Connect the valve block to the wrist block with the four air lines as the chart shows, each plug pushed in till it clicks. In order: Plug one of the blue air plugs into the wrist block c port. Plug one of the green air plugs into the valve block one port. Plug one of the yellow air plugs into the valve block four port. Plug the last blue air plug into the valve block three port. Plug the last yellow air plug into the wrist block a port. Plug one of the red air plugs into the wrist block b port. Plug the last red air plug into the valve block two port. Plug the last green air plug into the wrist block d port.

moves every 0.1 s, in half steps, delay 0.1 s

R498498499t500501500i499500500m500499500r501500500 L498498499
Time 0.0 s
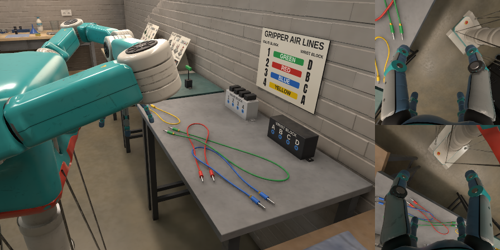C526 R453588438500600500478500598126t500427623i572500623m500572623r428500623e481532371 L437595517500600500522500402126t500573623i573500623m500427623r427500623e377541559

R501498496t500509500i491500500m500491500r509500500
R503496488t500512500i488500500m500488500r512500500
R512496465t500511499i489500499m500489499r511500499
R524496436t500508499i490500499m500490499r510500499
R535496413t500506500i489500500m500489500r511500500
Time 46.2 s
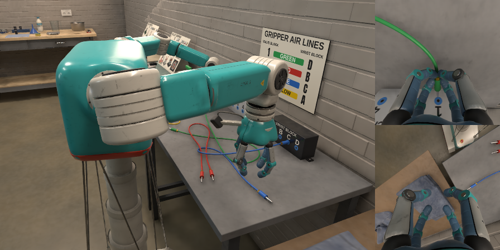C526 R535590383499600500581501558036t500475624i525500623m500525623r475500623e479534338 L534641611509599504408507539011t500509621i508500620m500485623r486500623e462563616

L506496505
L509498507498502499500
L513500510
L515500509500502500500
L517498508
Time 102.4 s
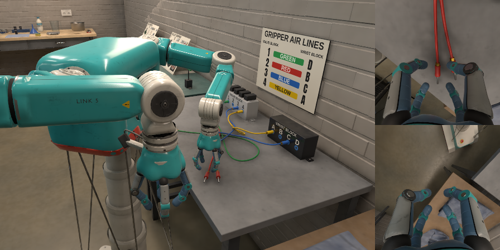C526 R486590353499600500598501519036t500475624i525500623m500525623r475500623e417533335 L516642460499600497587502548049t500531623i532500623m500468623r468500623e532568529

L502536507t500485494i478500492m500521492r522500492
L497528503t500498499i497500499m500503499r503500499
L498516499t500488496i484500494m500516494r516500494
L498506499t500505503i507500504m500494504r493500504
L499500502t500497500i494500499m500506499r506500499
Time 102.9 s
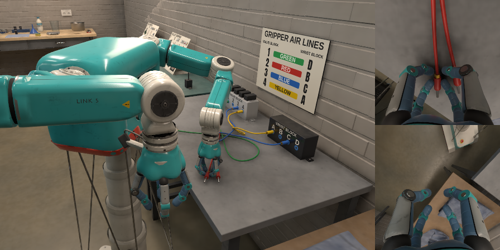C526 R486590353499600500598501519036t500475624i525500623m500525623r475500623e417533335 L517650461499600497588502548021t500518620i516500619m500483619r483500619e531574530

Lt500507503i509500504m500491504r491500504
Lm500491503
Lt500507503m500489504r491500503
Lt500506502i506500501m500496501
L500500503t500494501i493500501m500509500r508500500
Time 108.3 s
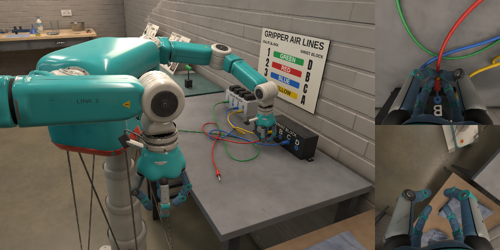C526 R487590353499600500598501519036t500475624i525500623m500525623r475500623e417533335 L578641508510599504408507540010t500509621i510500621m500486623r485500623e532567562

L505498504499496502500
L506498502500496500500
L507498504500496500500
L510496504499496502500m500526483
L512496505
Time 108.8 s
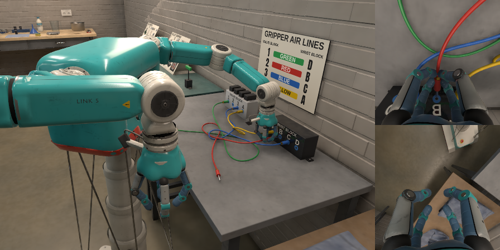C526 R486590353499600500598501519036t500475624i525500623m500525623r475500623e417533335 L580641509508600504407506537010t500509621i510500621m500486623r485500623e532567561

L513496506
L512498505
L512498505
L512496508
L512494508
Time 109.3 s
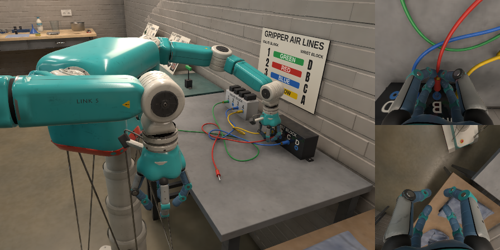C526 R486590353499600500598501519036t500475624i525500623m500525623r475500623e417533335 L584641510508600504407506536010t500509621i510500621m500486623r485500623e533568560

L513494506
L515494508
L519494509t500485490i477500483m500529480r529500480
L519494509t500483488i474500480m500531477r532500477
L519494509t500481487i471500477m500534474r535500474
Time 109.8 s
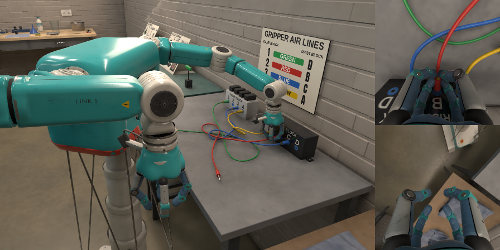C526 R486590353499600500598501519036t500475624i525500623m500525623r475500623e417533335 L587641511507600503407505536010t500509621i510500621m500486623r485500623e533569558

L522494511
L528494514
L529494515
L524494513
hold
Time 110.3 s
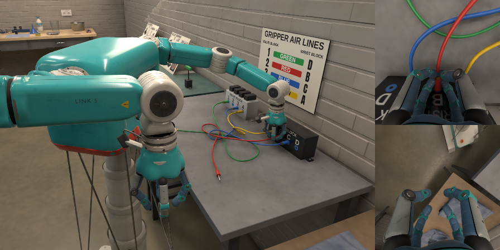C526 R486590353499600500598501519036t500475624i525500623m500525623r475500623e417533335 L590641513507600503407505536009t500509621i510500621m500487623r485500623e533569556

hold
hold
L510494506t500482487i472500478m500532475r534500475
L503492503
L497492500
L491492498
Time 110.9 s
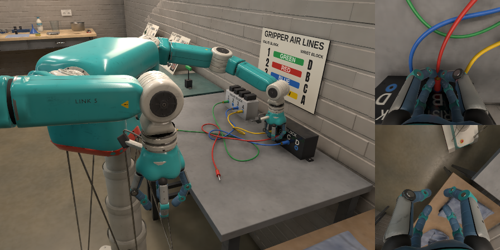C526 R486590353499600500598501519036t500475624i525500623m500525623r475500623e417533335 L590641513507600504407506536009t500509621i510500621m500486623r485500623e533569557

L490492496
Lt500482487i472500477m500533474r534500474
L491494495500500500500
Lr535500474
Li472500478r534500474
L488494495t500489492i481500486m500525483r526500483
L487494494t500504499i499500497m500506495r507500495
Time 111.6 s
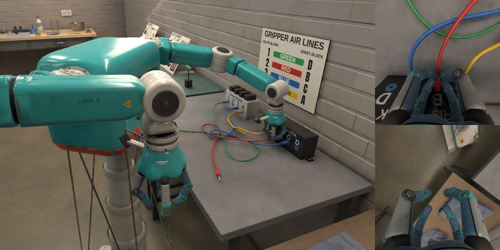C526 R487590353499600500598501519036t500475624i525500623m500525623r475500623e417533335 L589641513508600504407506536009t500509621i509500621m500486623r485500623e533569558

L484494494t500515502i513500501m500491499r492500499
L481492491t500517503i516500502m500490500r490500500
L477484490t500516503i517500503m500490500r490500500
L481474494t500506502i508500502m500494501
L480464493500502500500t500500501i502500500m500498500r498500500
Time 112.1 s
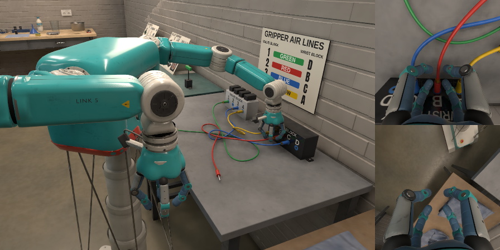C526 R486590353499600500598501519036t500475624i525500623m500525623r475500623e416533335 L586640511508600504407506536035t500525623i523500623m500477623r477500623e533568559

L472454486500506500500t500498500i499500500m500501500
L458454472500520500500m500501500r501500500
L446460461499534502500
L440476453500548503500
L438490446500558503500e504490490
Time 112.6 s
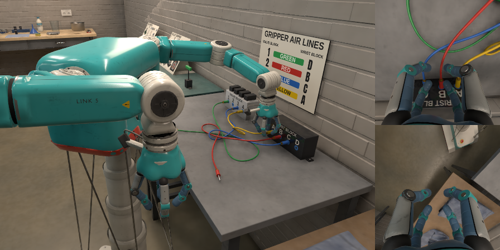C526 R486590353499600500598501519036t500475624i525500623m500525623r475500623e417533335 L577630505509600502413507549037t500525623i525500623m500475623r475500623e532562563

L435496441500564503500
L434496439500564503500
L434496442500564503500
L435496443500564503500
L437496442500564503500
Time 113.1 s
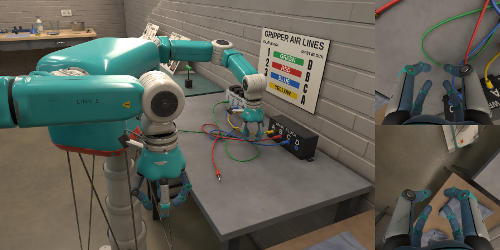C526 R486590353499600500598501519036t500475624i525500623m500525623r475500623e417533335 L559629490507600498455505589036t500525623i525500623m500475623r475500623e534562558

L437496442502564501500
L437496442500564500500e505496454
L438494440502564501500
L437496442502562501500
L438498446502560501500
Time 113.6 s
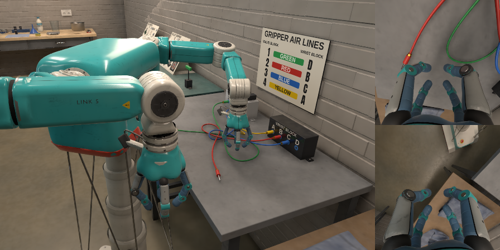C526 R486590353499600500598501519036t500475624i525500623m500525623r475500623e416534335 L542629474503600496515503599036t500525623i525500623m500475623r475500623e535561547

L443502453502554501500
L451504459500546500500
L464504468500536500500
L476502479500524500500
L485500490500514500500
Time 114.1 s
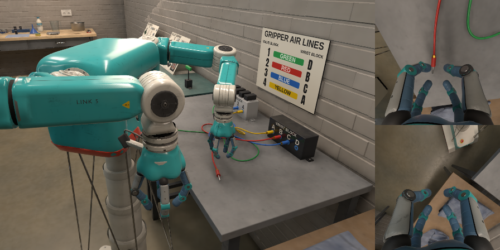C526 R486590353499600500598501519036t500475624i525500623m500525623r475500623e416534335 L527630461501600496561502580036t500525623i525500623m500475623r475500623e534563533

L491498495
hold
hold
hold
L499504504
L498516511
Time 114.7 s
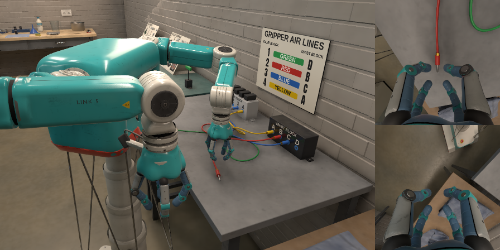C526 R486590353499600500598501519036t500475624i525500623m500525623r475500623e416534335 L526630460501600496564502577036t500525623i525500623m500475623r475500623e534564533

L495532517
L496546520
L497556519500502500500e496528510
L498560514e495528506
L496548507500500500500
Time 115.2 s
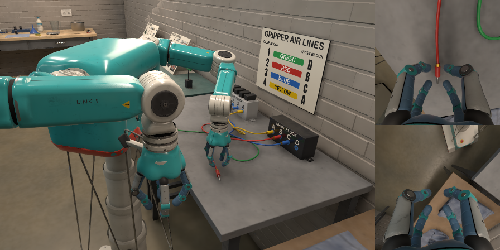C526 R487590353499600500598501519036t500475624i525500623m500525623r475500623e416533335 L525641464501600496564502577036t500525623i525500623m500475623r475500623e533569536

L496532502
L497514500
L500502500
hold
hold
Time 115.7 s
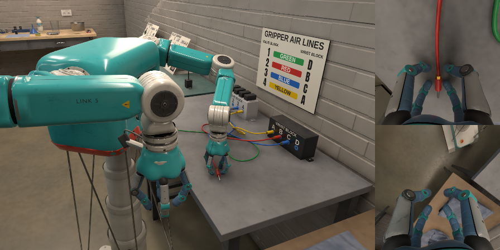C526 R486590353499600500598501519036t500475624i525500623m500525623r475500623e417533335 L525649465501600497564502577036t500525623i525500623m500475623r475500623e532573535

Lt500492500i492500500m500508500r507500500
Lt500488500i489500500m500512500r511500500
Lt500488500i488500500m500512500r511500500
Lt500495498i492500497m500509497r509500497
Lt500486490i478500485m500524484r524500485
Lt500473479i464500469m500539466r539500467
